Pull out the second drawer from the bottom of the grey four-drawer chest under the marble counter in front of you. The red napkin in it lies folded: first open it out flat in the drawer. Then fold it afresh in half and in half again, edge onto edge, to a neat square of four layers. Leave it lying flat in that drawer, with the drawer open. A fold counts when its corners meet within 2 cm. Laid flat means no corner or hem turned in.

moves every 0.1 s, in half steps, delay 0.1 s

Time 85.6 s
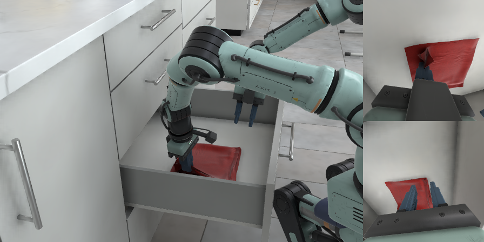C528 R546649526485599497595514472035e616553508 L501667494513597522550474583002e509558428

L502488505513500491500
hold
L500498500503500499500
hold
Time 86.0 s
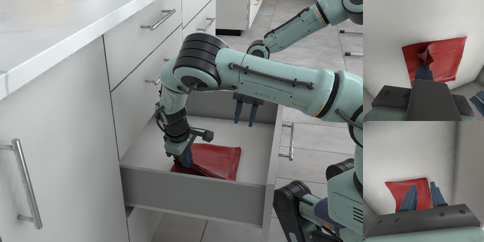C528 R546649526485599497595514472035e616553508 L501665494518594530548465580002e508559425

hold
L498502495506496496500
L497504488512494492500
L493512481518494489500
L493520481518496489500
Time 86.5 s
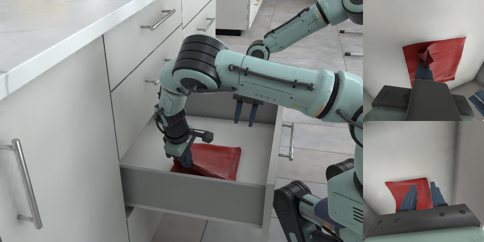C528 R546649526485599497595514472035e616553508 L501665493519592533546461580002e506561420

L494526484509498495500
L495524487497500503524
L497514492491500505500
hold
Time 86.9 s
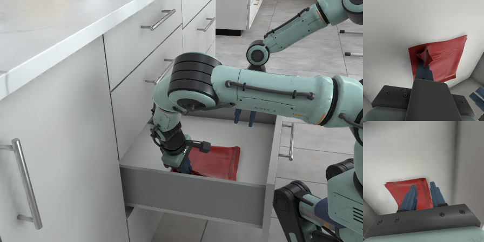C528 R546649526485599497595514472035e616553508 L500669491521590537544457579019e505564418

hold
L500502500499500502500
R500500500
L500500500499500502520
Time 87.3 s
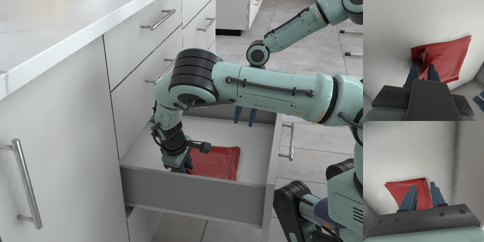C528 R546649526485599497595514472035e616553508 L500669490520591536544459580026e506564418

L499498493494500504500e504488506
L497494488488500508516e509476515
L499494484485500509500
L497490488486500507500
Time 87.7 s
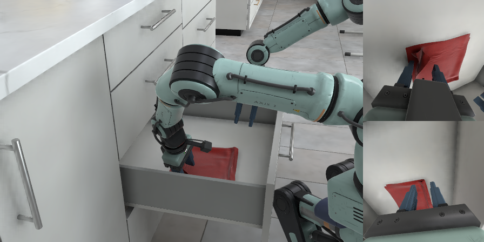C528 R546649526485599497595514472035e616553508 L499669489517593532545464581050e507561420

L499488493
hold
hold
L502500501
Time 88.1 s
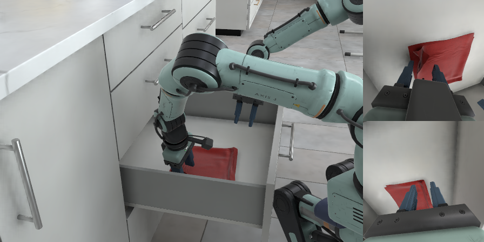C528 R546649526485599497595514472035e616553508 L499667488515595527546469583050e507558422

R500500500
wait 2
L504484495502512505500
L505468494503528512500
L502458490507554523500
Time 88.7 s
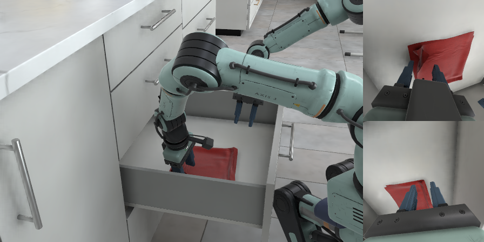C528 R546649526485599497595514472035e616553508 L500665487515595527552469580050e508556421

L497462492508578530500
L492474494506594534500
L487482499506600536500
L487488500506600534500
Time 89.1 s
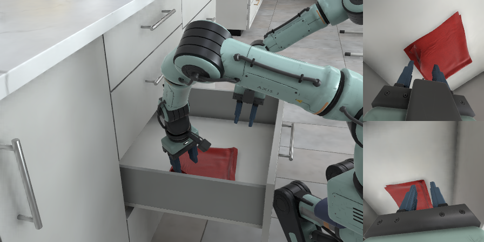C528 R546649526485599497595514472035e616553508 L499660486510596525587480544050e509552419

L486492502507602532500e492512483
L484496501506602529500e489522482
L482500505507604528500e487530481
R500500500 L480504506508602526500e487534481
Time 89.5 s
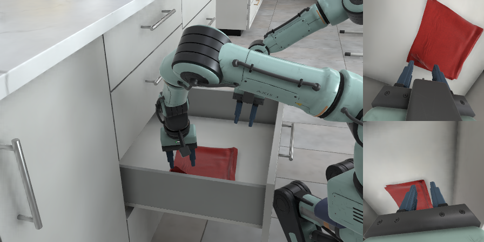C528 R546649526485599497595514472035e616553508 L496659486507597523599496486050e507555417

L480506506508602526500e487538481
L480508506509594524500e489536486
L481508507508582521500e491534487
L484506506508564517500e493528492
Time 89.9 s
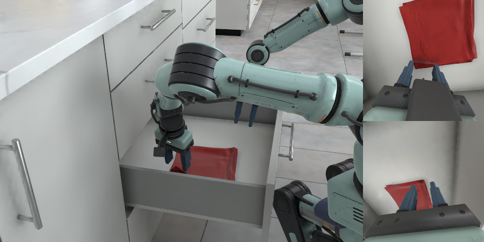C528 R546649526485599497595514472035e616553508 L493660488507597524576511436050e505561414

L488506503506548511500
L493504501504528506500
L496502500
hold
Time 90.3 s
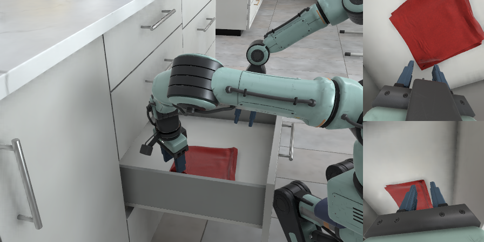C528 R546649526485599497595514472035e616553508 L491661488507597525559516421050e505564413

hold
R486508491501500498500 L501500498496486498495
R472518485501500494500 L501500494492470494500
R451530473502500490500 L502500492486448491493
R438538467502500486500 L501502487483432490500
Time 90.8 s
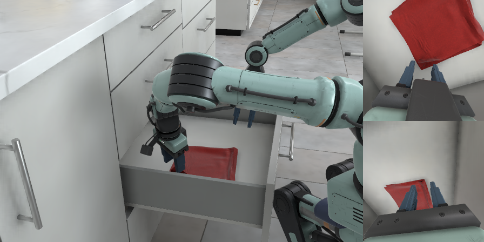C528 R544651525487599497595512472035e612556506 L491661487507597523567513427038e505562414

R430542461502500486500 L501502487481422489493
R428544460502500486500 L500504485480418491500
R431544464504500486500 L500504485480416491493
R438544467503500488500 L500506487481416493500e512486532
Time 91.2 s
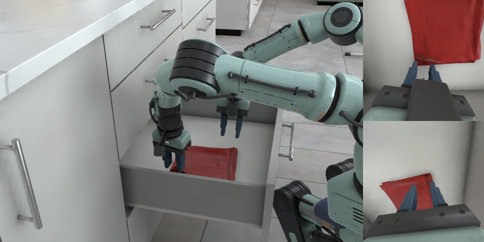C528 R532658518495600498596504473035e598570496 L491661485504599515593502462024e507558420

R456544475 L500508487482416496493e511490529
R474544486502502496500 L499512488483418499500e508500530
R489540495 L499518488485424500493e509500528
R496534498 L498522490487436500500
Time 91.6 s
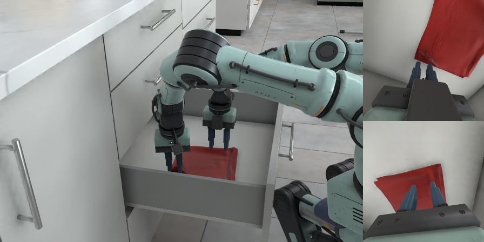C528 R525665514500600499596500472035e591586485 L491663483501600506599498510010e509557425

R499522502 L499518493491458500496
R499510502
L500502500500494500500
L500500500
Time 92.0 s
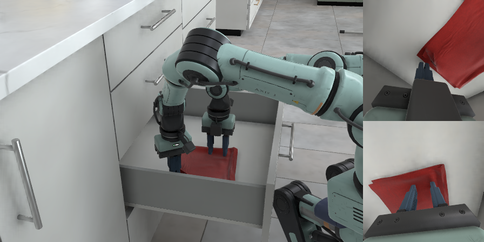C528 R525669514500600500596500472035e591591483 L491665482500600501594499533003e509558428

L500504500500498500497
R500504500e494526484 L501512498498490499500
R502510501e494536480 L500522500497484501500
R503514499 L497528503
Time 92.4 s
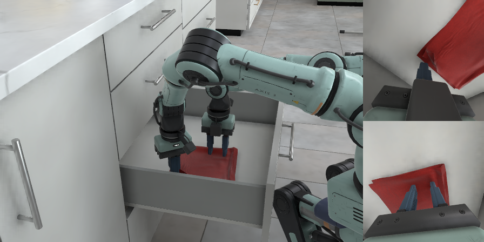C528 R525669514500600500596500472035e590593481 L491666482501600501593499536000e509559428

R504514502 L495526506
R503512499 L494522513
R503512499 L497518512
R501510498 L498514510
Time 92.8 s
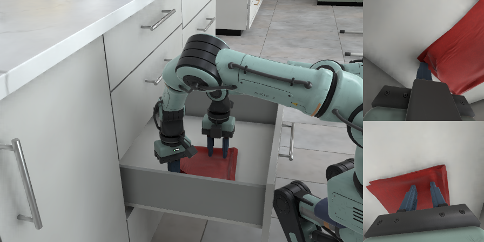C528 R525671514500600500596500472035e590595480 L490671483500600500591500540000e509563431

R500508500 L497510505
hold
hold
hold
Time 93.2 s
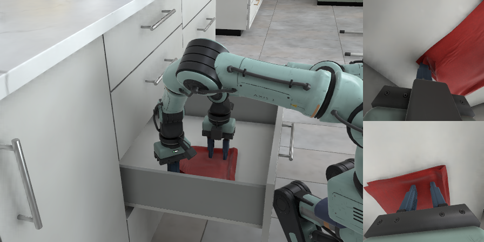C528 R526672514500600500596500472035e590596480 L490672484500600500592500540000e509564431

R498504499502498501500e496522480
R500506500501498503500e493540464
L495502497
L492502494
L487502490
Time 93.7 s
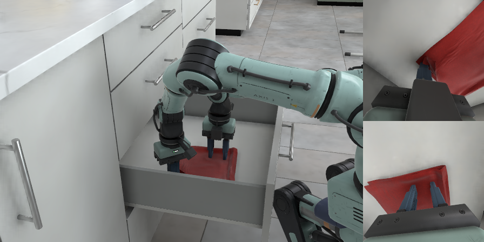C528 R525672514498600500596502472035e589600476 L490672484500600500592500540000e509564431

L486502487
L483502485
L483502485
L483502485
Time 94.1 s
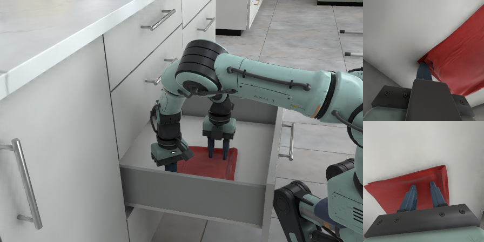C528 R525672514499600500596502472035e589600475 L488672482500600500592500540000e509564429

L486502487
L488496488
L493488492
L501464503
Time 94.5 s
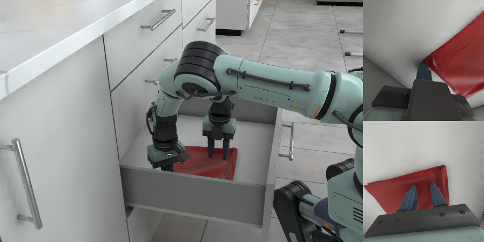C528 R525672514499600500596502472035e589600475 L486672480500600500592500540000e508564428

L511444518500498500500
L527440537499496502500
L542452552501494503500
L552474564501490503500
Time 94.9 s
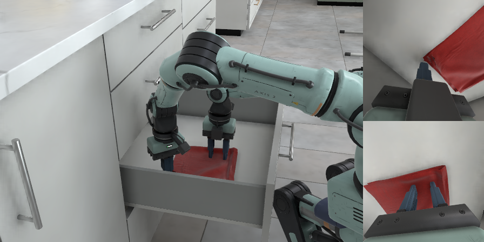C528 R525672514499600500596501472035e589600475 L487663483499600500591500542000e510557430

L553490566503488503500
L542500557501488503500e515508538
L530504540501492503500
L514502522
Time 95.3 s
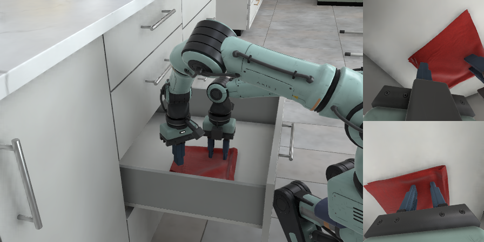C528 R525672514499600500596501472035e589600475 L496661494497600501588502547000e513557437

hold
hold
hold
L506518492499486497500
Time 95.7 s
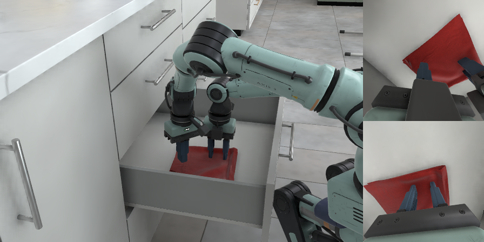C528 R525672514499600500596501472035e589601475 L497662496497600501588502548000e514557437

L511536485499474493500
L512550484499474493500
L502548490
L498540495
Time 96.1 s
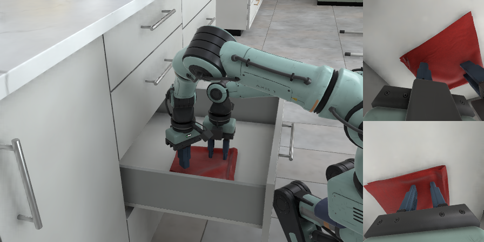C528 R525672514499600500596501472035e589601475 L498668493500600500581500558000e513561438

L495528497
L495518496
L490508493
L485504489
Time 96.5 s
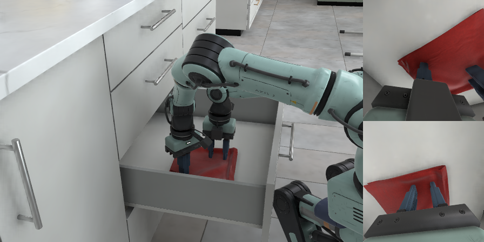C528 R525672514499600500596501472035e589601475 L497672493500600501581500559000e512564438

L478502485
L473502483
L470502479
L470502479
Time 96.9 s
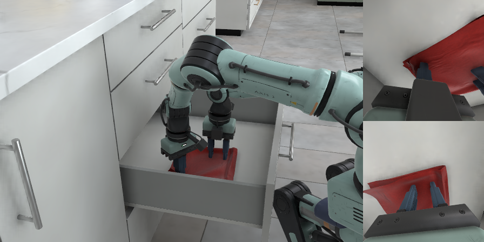C528 R525672514499600500596502472035e589601475 L494672490500600501581499559000e511564436

L471502478
L472502480
L472502480
L470504479
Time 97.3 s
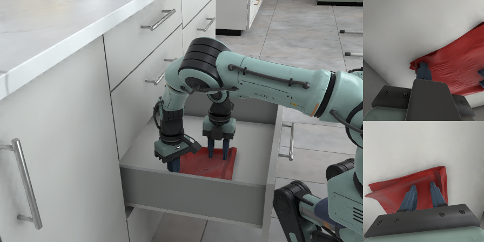C528 R525672514498600500596502472035e589601475 L489672487500600501581499559000e510564434

L472504480
L471504478
L469504477
L473504478
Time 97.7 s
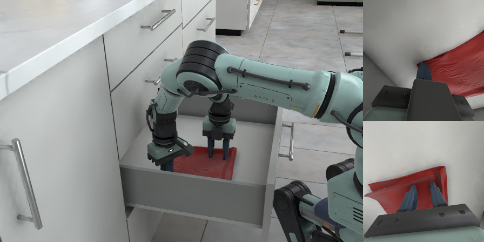C528 R525672514498600500596502472035e589601475 L484672484500600501581499559000e509565431

L477498483
L489474490499500502500e498482486
L507448503500502504500e505454489
L530436521501506507500e511442496
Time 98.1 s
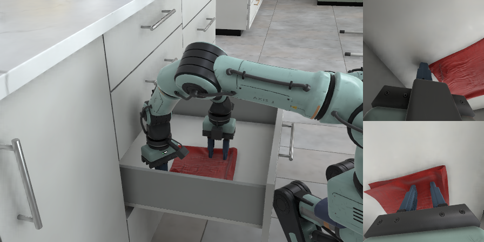C528 R525672514499600500596501473035e589600475 L482669481500600501581500559000e509563429

L549446536501510507500e519444516
L563466549500514504500e521464530
L567482555500516504500e521480536
L553492547501514503500e516492532
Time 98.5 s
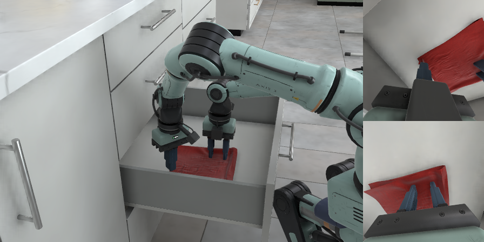C528 R525672514499600500596501472035e589600476 L491661488496600501585503553000e512555433

L540498534501512503500e510500522
L520500518e505502513
Le501502503
hold
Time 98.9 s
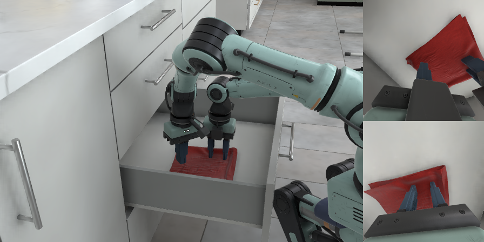C528 R525672514499600500596501472035e589600475 L496661493495600502588504548000e513555435

hold
hold
L495500491499488497500
L490500480500476496500
L483502466500460496500
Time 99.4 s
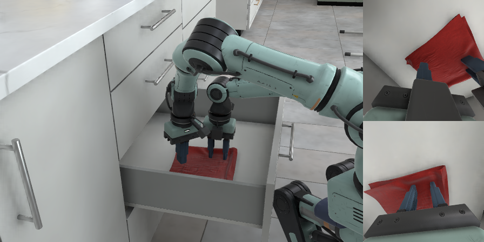C528 R525672514499600500596501472035e589601475 L496661492495600502586503551000e513555435

L480504458500450496500
L478508457500442496500
L477510459500440496500
L477514463500438496500
